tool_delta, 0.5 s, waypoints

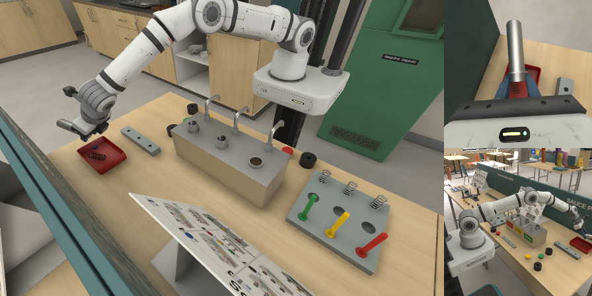R -474 444 531, -60 78 20, 32 0 95, 31. Base. Camera 556, -1 70 72, 100 2 0

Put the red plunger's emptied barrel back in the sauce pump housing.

R446505363500433496469 B500500500
